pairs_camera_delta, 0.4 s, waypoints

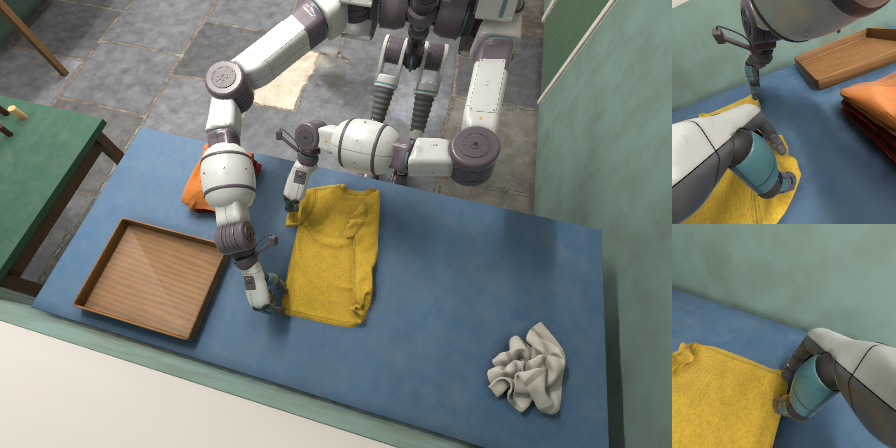R -161 226 1022, 44 39 81, -11 92 -39, 17, tips 21 32 153, 23 84 155, 9 54 93. L -148 -79 1147, -18 36 91, 16 -91 39, 19, tips 22 -31 153, 23 -85 155, 9 -54 93. Base. Camera 1053, -2 -40 -92

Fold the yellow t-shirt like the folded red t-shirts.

R: position x=+2 y=+5 z=+10 thumb thumb_x=+0 thumb_y=-1 thumb_z=+0 index index_x=+0 index_y=+0 index_z=+0 middle middle_x=+0 middle_y=+0 middle_z=+0 | L: position x=+2 y=+5 z=+12 rotation rx=+0.0 ry=+0.0 rz=+0.1 grip=-1 thumb thumb_x=+0 thumb_y=+1 thumb_z=+0 index index_x=+0 index_y=+0 index_z=+0 middle middle_x=+0 middle_y=+0 middle_z=+0 | base forward=+0 left=+0 turn_left=+0.0
